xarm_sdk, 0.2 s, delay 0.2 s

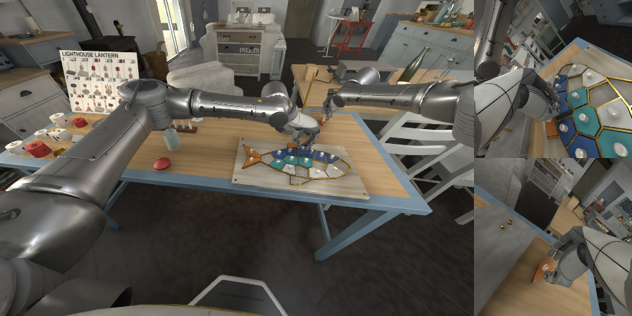R 887 -342 33, 7 0 -100, 100 -4 7, 34, tips 14 26 134, 26 76 135, 6 76 135, -11 44 71. L 617 -182 42, 10 -14 -99, -9 99 -15, 1, tips 17 -41 134, 26 -61 136, 7 -55 134, -11 -47 60. Base. Head 7 45. Camera 137 9 441, 69 9 -72, 13 -99 0
right.set_servo_cartesian([887.2, -341.8, 32.7, 176.0, 0.0, 87.5])
right.set_gripper_position(282)
right.move_thumb(14.5, 25.6, 133.9)
right.move_index(25.7, 76.1, 135.3)
right.move_middle(6.4, 76.1, 135.4)
right.move_ring(-10.7, 43.5, 71.2)
left.set_servo_cartesian([616.5, -181.6, 42.3, -171.4, 4.9, -174.2])
left.set_gripper_position(7)
left.move_thumb(16.9, -40.6, 133.8)
left.move_index(26.2, -60.7, 135.6)
left.move_middle(6.6, -54.6, 134.2)
left.move_ring(-10.6, -47.1, 60.2)
base.move(0.0, 0.0, 0.0)
head.move(7.2, 45.4)

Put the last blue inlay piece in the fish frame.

right.set_servo_cartesian([887.2, -341.7, 32.8, 176.0, 0.0, 87.5])
right.set_gripper_position(283)
right.move_thumb(14.0, 25.7, 133.9)
right.move_index(25.9, 76.3, 135.3)
right.move_middle(6.4, 75.5, 135.4)
right.move_ring(-10.6, 43.6, 70.8)
left.set_servo_cartesian([618.3, -180.9, 40.1, -173.0, 4.3, -178.7])
left.set_gripper_position(0)
left.move_thumb(16.9, -52.4, 129.7)
left.move_index(24.2, -51.4, 132.7)
left.move_middle(6.3, -52.2, 132.6)
left.move_ring(-10.6, -46.5, 60.4)
